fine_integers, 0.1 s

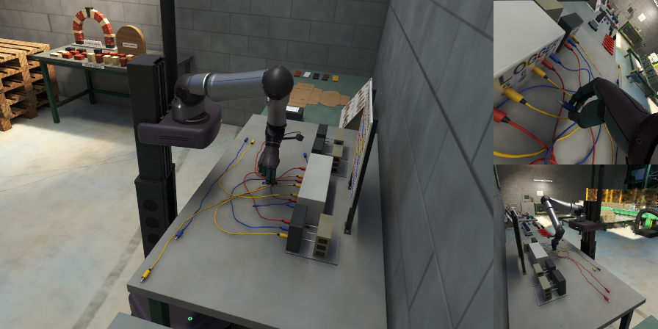R 381 9 68, 0 0 -100, -10 -100 0, 7, tips 15 34 124, 24 58 126, 6 55 125, -10 42 56, -22 42 51. Base. Camera 400 -1215 855, -9 86 -51, 99 13 5
38096,932,6756,31357,-1502,-41,749,1475,3440,12445,2378,5840,12600,580,5538,12522,-1001,4225,5598,-2175,4154,5120,0,0,0

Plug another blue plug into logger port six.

40759,576,5876,31345,-2361,75,0,1736,5347,11755,2190,4831,12252,538,4700,12130,-1052,4180,5624,-2123,4112,5203,23,-2,-1
